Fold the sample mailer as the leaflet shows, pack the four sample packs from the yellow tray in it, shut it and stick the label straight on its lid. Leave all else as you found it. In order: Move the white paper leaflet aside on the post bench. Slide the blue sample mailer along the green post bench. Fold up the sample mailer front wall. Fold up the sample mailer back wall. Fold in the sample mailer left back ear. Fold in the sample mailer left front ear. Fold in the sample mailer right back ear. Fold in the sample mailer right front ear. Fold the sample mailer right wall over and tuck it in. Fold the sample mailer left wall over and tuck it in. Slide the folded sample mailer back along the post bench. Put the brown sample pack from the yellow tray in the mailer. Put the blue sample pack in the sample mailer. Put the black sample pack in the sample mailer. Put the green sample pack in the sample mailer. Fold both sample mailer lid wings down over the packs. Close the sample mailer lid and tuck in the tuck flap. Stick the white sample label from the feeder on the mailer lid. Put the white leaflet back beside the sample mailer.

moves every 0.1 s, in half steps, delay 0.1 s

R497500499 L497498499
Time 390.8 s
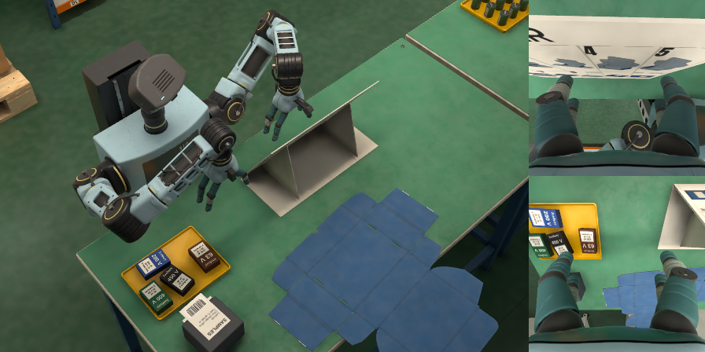C553 R467868519499600501575500566112t519434631i519566631m481566631r481434631e409850483 L510870579498600502425500434112t519566631i519434631m481434631r481566631e501843649

R498496501 L497496499
R498490501e500490500 L497490499e500490500
R496478502e500480500 L496480502e500480500
R496468500e499468498 L496466502e501468502
R496456500e499458498 L496456502e502458499
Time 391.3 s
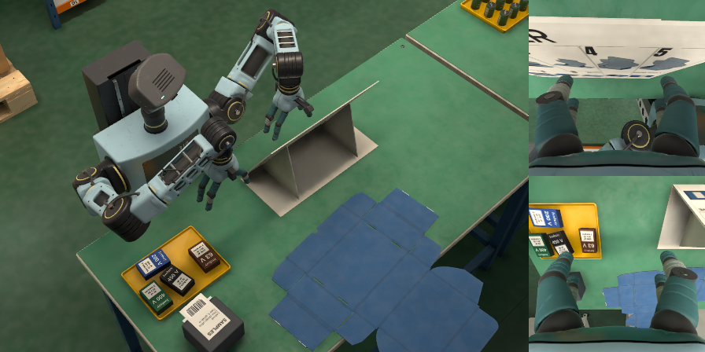C553 R467866520499600501575500567112t519434631i519566631m481566631r481434631e409847483 L510868579498600502425500434112t519566631i519434631m481434631r481566631e500840649

R497446499e501450502 L497444499e499448498
R497436499e503444505 L497436499e498442496
R498436501e502444504 L497436499e498442496
R496440502e501444502 L496440500e499444498
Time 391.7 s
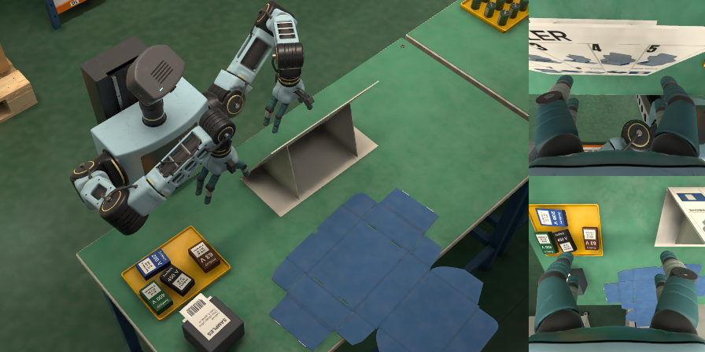C553 R467857519499600501575500567112t519434631i519566631m481566631r481434631e410838483 L510858579498600502425500434112t519566631i519434631m481434631r481566631e500831649

R496446500e500446500 L496446500e500446500
R496446500e500448500 L496446502e500446500
R497446499e500448500 L498444501e500446500
R497448499e502448499 L498446501e500446500
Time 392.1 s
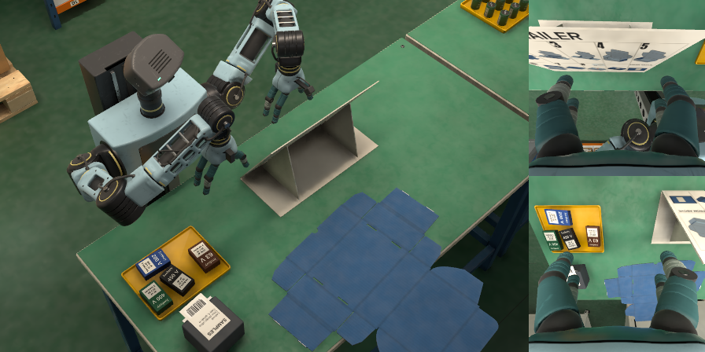C553 R467847519499600501575500567112t519434631i519566631m481566631r481434631e410828483 L510849580498600502425500434112t519566631i519434631m481434631r481566631e500822649

R497446499e500448500 L497446499e502446499
R496448500e500448500 L496448500e502448499
R496446502e501448502 L496446500e499446498
R496448502e500448500 L496448500e500448500
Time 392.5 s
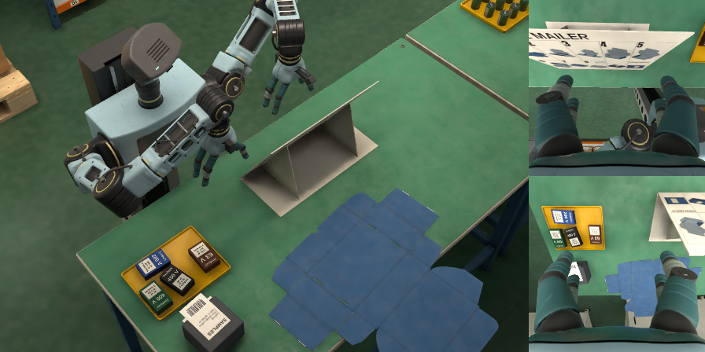C553 R467838519499600501575500567112t519434631i519566631m481566631r481434631e409820483 L510840579498600502425500434112t519566631i519434631m481434631r481566631e500813649

R498446501e500448500 L497446499e500446500
R497448499e500448500 L497448499e502448499
R497446499e500450500 L498446501e502448499
R496450500e499450498 L496448502e500450500
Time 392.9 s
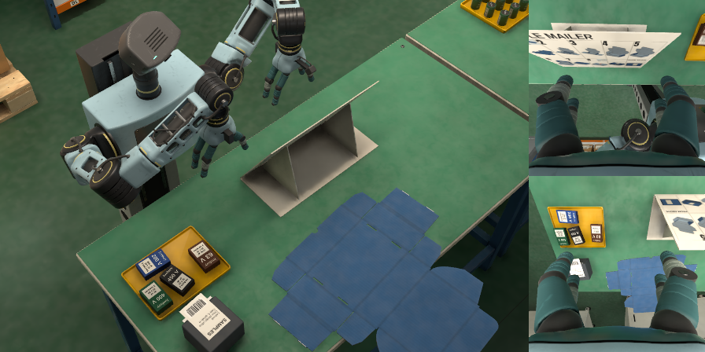C553 R467829519499600501575500567112t519434631i519566631m481566631r481434631e410811483 L510831579498600502425500434112t519566631i519434631m481434631r481566631e500804649

R496448500e500450500 L496448502e500448500
R496450500e499450498 L496450500e500448500
R496448500e502450499 L496448500e502448499
R497448499e502448499 L497448499e502448499
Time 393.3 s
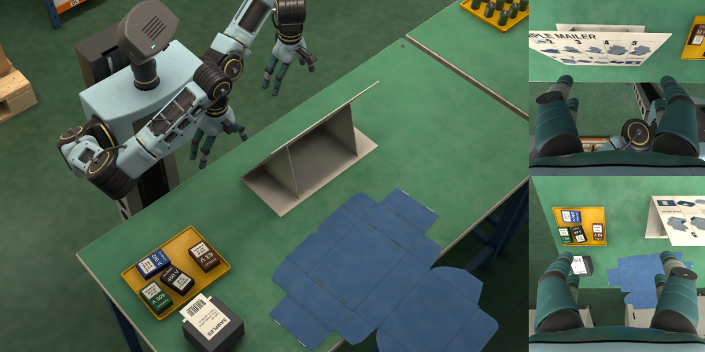C553 R467821519499600501575500567112t519434631i519566631m481566631r481434631e409802483 L510822580498600502425500434112t519566631i519434631m481434631r481566631e500795649

R498446501e501446502 L497444499e501446497
R498448501e500448500 L497446499e500446500
R496448502e500448500 L496448500e500448500
R496454500e500452496 L496454500e503452501
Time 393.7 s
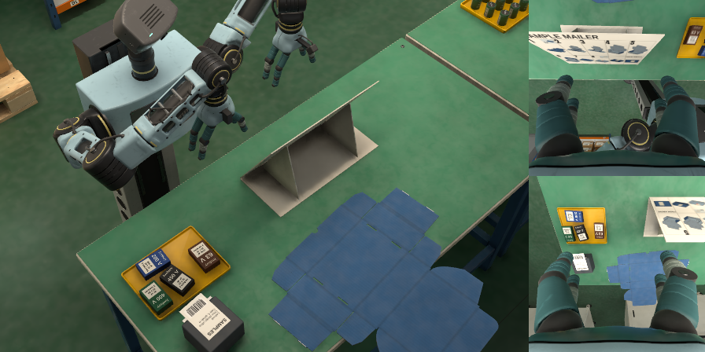C553 R468812519499600501575500567112t519434631i519566631m481566631r481434631e410793483 L510813579498600502425500434112t519566631i519434631m481434631r481566631e500786649

R496464500e499458494 L496464500e504458503
R496476500 L496474502
hold
hold
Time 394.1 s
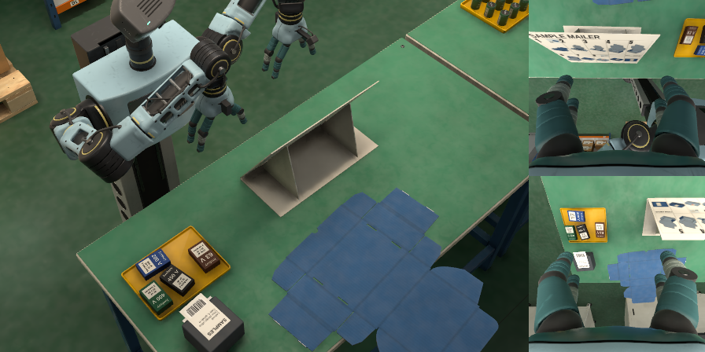C553 R467806519499600501575500567112t519434631i519566631m481566631r481434631e409787483 L510808579498600502425500434112t519566631i519434631m481434631r481566631e501781650

hold
hold
hold
E510507
E534524
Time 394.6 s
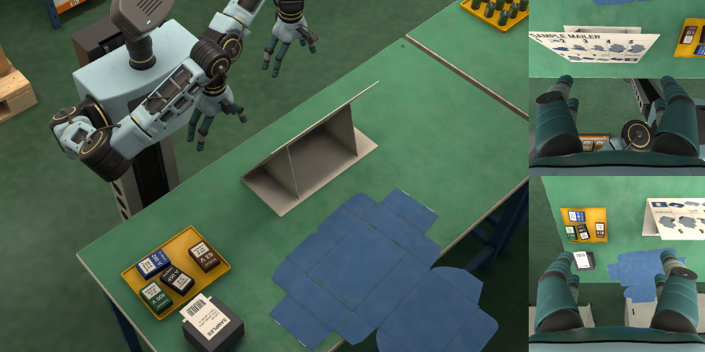C553 R467806519499600501575500567112t519434631i519566631m481566631r481434631e409787483 L510807580498600502425500434112t519566631i519434631m481434631r481566631e500781650

L497498499 E563545
E581558
E578556
E554539
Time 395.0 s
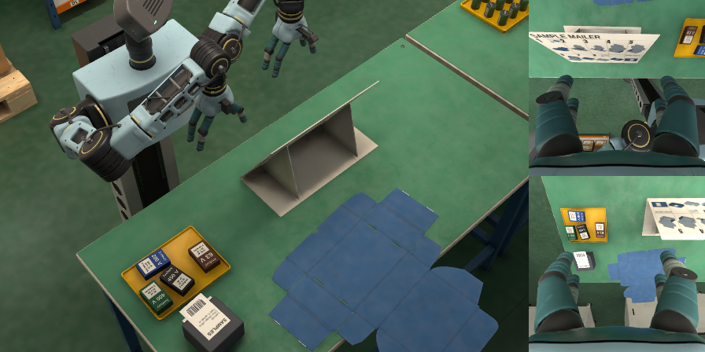C553 R467806519499600501575500567112t519434631i519566631m481566631r481434631e409787483 L510807579498600502425500434112t519566631i519434631m481434631r481566631e500781649

hold
hold
hold
hold
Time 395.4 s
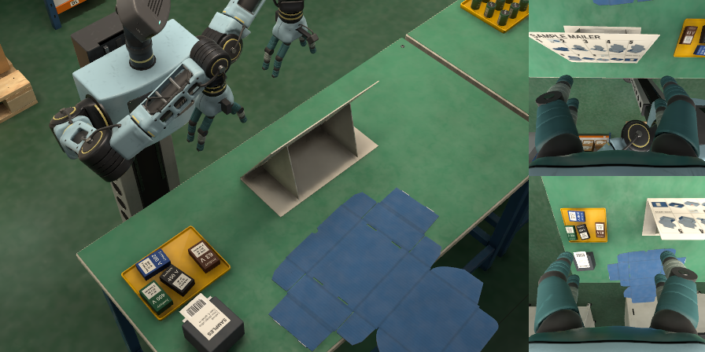C553 R467806519499600501575500567112t519434631i519566631m481566631r481434631e409787483 L510807579498600502425500434112t519566631i519434631m481434631r481566631e500781649

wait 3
B502506500
B504517500
B507530500
B510540500
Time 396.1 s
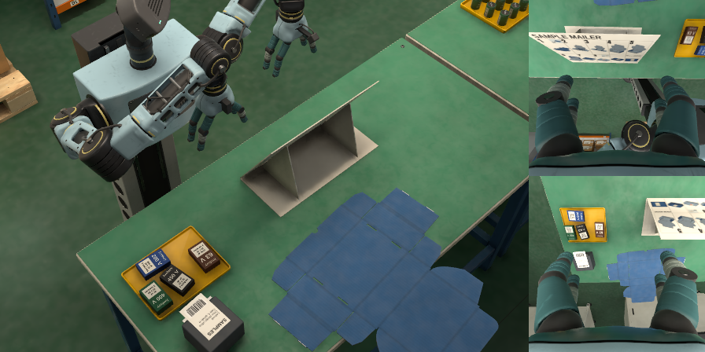C553 R470806520499600501575500567112t519434631i519566631m481566631r481434631e415787486 L512807580499600503425501434112t519566631i519434631m481434631r481566631e506781652

B512548500
B514554500
B514556499
L494498501 B514555499
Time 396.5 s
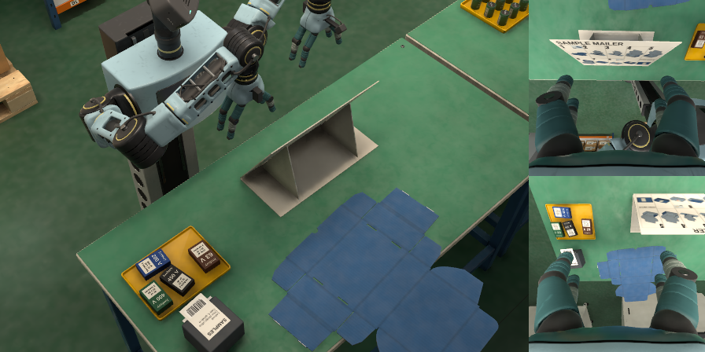C553 R490806531499600501575500567112t519434631i519566631m481566631r481434631e435787496 L533807591498600502425500434112t519566631i519434631m481434631r481566631e526781662

R494498499 B513551500
B511545500
B509536500
B506526500
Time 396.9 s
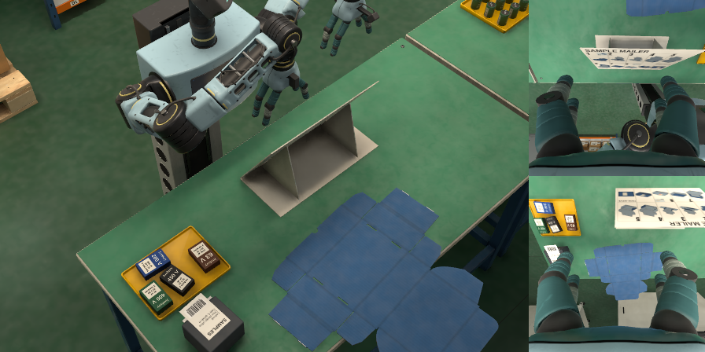C553 R509806541499600501575501566112t519434631i519566631m481566631r481434631e452787505 L552807601498600502425500434112t519566631i519434631m481434631r481566631e543781671

B503513500
hold
hold
hold
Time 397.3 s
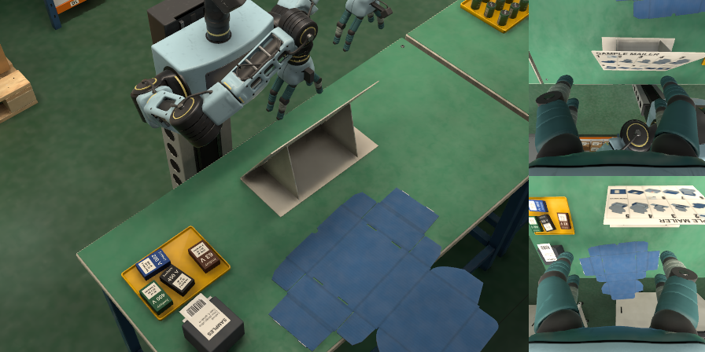C553 R513806543499600501575500566112t519434631i519566631m481566631r481434631e454787506 L556807603498600502425500434112t519566631i519434631m481434631r481566631e546780673

hold
hold
hold
hold
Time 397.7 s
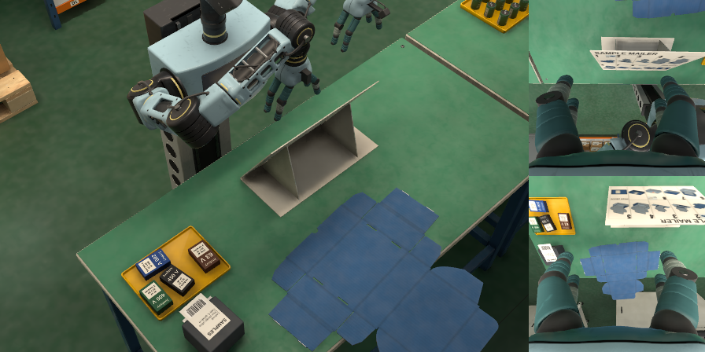C553 R513806543499600501575500566112t519434631i519566631m481566631r481434631e455787507 L556807603498600502425500434112t519566631i519434631m481434631r481566631e546781673

hold
hold
hold
hold
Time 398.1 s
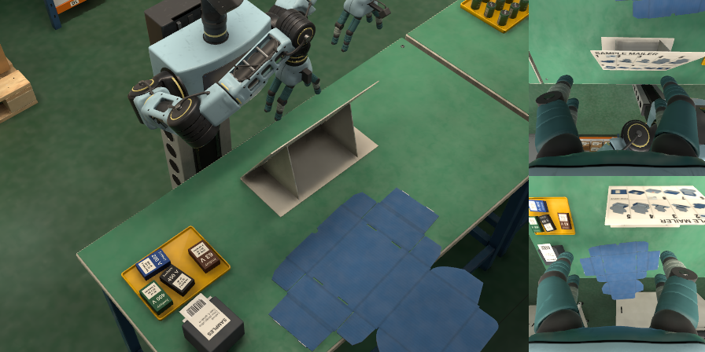C553 R513806543499600501575500566112t519434631i519566631m481566631r481434631e455787506 L555807603498600502425500434112t519566631i519434631m481434631r481566631e546781673

hold
E487503
E461509
E427518
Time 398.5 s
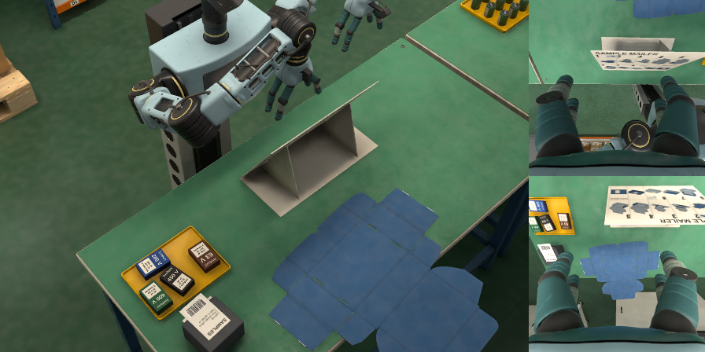C553 R513806543499600501575500566112t519434631i519566631m481566631r481434631e455787507 L556807603498600502425500434112t519566631i519434631m481434631r481566631e546781673

E400525
E390528
E400525
E429517
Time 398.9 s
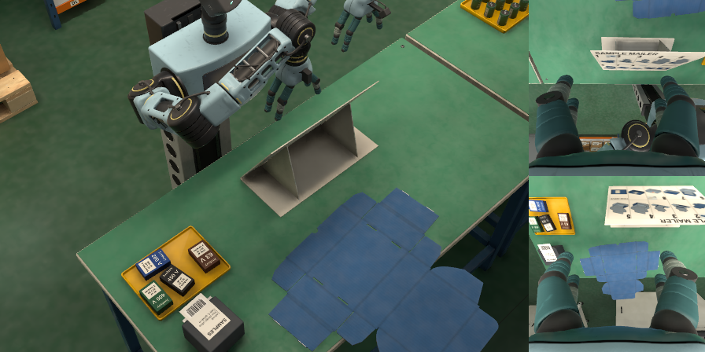C553 R513806543499600501575500566112t519434631i519566631m481566631r481434631e455787507 L556807603498600502425500434112t519566631i519434631m481434631r481566631e546781673

hold
hold
hold
hold
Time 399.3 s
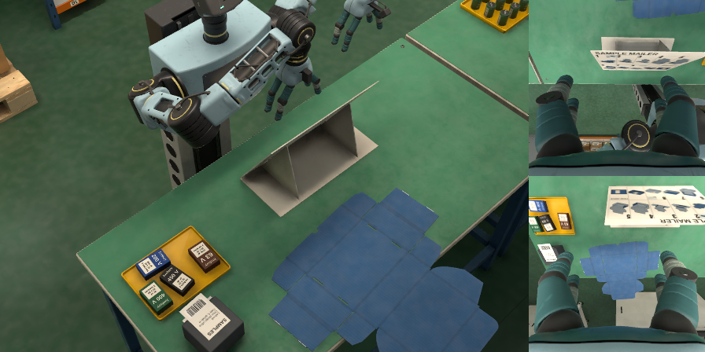C553 R513806543499600501575500566112t519434631i519566631m481566631r481434631e455787507 L556807603498600502425500434112t519566631i519434631m481434631r481566631e546781673

hold
hold
L492510488504486499500t500498500i500502500m500502500r500498500
L489522475510474499500t500488500i500512500m500512500r500488500
L486532465514464498500t500488500i500512500m500512500r500488500
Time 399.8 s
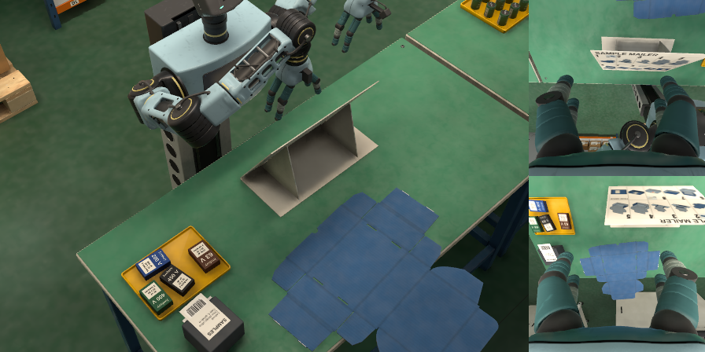C553 R513806543499600501575500566112t519434631i519566631m481566631r481434631e455787507 L555809602498600505429502430110t519563631i519437631m481437631r481563631e545779671

L486534462514462498500t500489500i500511500m500511500r500489500
L486534462514460498500t500489500i500511500m500511500r500489500
L486534462514460498500t500489500i500511500m500511500r500489500e496464449
L486534462514460498500t500489500i500511500m500511500r500489500e507472444
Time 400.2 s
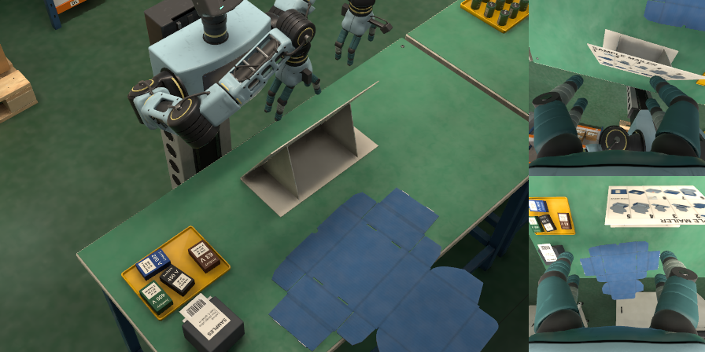C553 R513806543499600501575500566112t519434631i519566631m481566631r481434631e455787507 L553815595497599514447510416080t519547631i519451631m481451631r481549631e543771663

L488534461514460498500t500489500i500511500m500511500r500489500e517482443
L489534462513460500500t500490500i500511500m500511500r500489500e522488442
L489534462513460500500t500496500i500504500m500504500r500496500e523492444
L489532462513460500500t500496500i500504500m500504500r500496500e525496442
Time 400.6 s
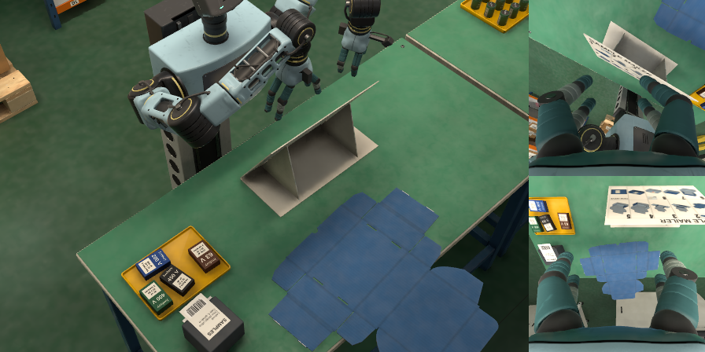C553 R513806543499600501575500566112t519434631i519566631m481566631r481434631e455787507 L552821588493597521468518407057t519536631i519462632m481462632r481538632e546768654

L487532464514460498500t500497499i500503499m500503499r500497499e525500440
L487534464514462498500t500490498i500514498m500514498r500486498e525502440
L489534462514460498500t500496499i500506499m500506499r500494499e525506440
L489534462514460498500t500502500i500500501m500500501r500500501e526508441
